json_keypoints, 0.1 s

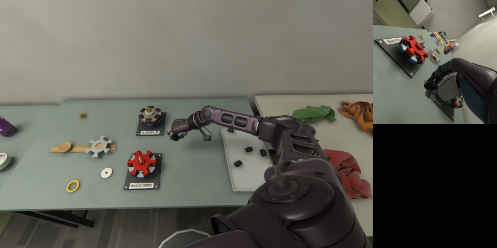R 491 -210 111, 24 16 -96, 41 88 25, 18, tips 13 23 104, 20 54 105, 5 54 105, -8 36 47, -18 35 43. Base. Head -31 50. Camera 117 -43 690, 55 -33 -77, -51 -86 0
{"arm": {"points": [461.8, -229.2, 226.3, 482.7, -227.1, 106.7, 498.5, -193.4, 116.1], "thumb": [12.9, 22.8, 104.1], "index": [19.7, 53.7, 105.4], "middle": [5.0, 53.9, 104.9], "ring": [-8.0, 35.6, 47.4], "little": [-18.3, 34.8, 42.9]}, "base": [0.0, 0.0, 0.000], "head": [-0.537, 0.874]}

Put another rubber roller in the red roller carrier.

{"arm": {"points": [462.0, -185.0, 228.9, 487.3, -169.6, 112.0, 493.4, -147.5, 118.7], "thumb": [14.0, 35.9, 100.5], "index": [18.7, 46.3, 103.3], "middle": [5.4, 47.6, 102.8], "ring": [-8.1, 34.9, 47.9], "little": [-18.1, 34.8, 42.9]}, "base": [0.0, -0.1, 0.000]}
